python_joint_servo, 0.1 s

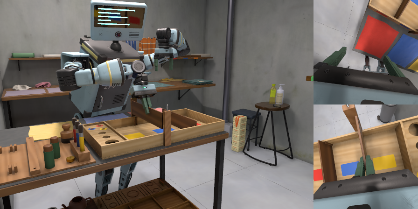R joints 113 40 -80 102 -123 90 77, 614 -219 121, 48 -15 -87, -30 -95 0, 5. L joints 145 42 -82 119 -60 102 -107, 380 164 282, 0 0 -100, -13 -99 0, 110. Torso joints 380. Base. Camera 1330 -958 377, -65 73 -21, 74 67 -1
right.servo_j([1.971, 0.694, -1.398, 1.777, -2.142, 1.577, 1.343])
right.gripper.move(0.005)
left.servo_j([2.533, 0.737, -1.437, 2.068, -1.052, 1.780, -1.862])
left.gripper.move(0.110)
torso.move(0.380)
base.move(0.000, 0.000, 0.000)

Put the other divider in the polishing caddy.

right.servo_j([1.964, 0.665, -1.404, 1.759, -2.156, 1.575, 1.356])
right.gripper.move(0.000)
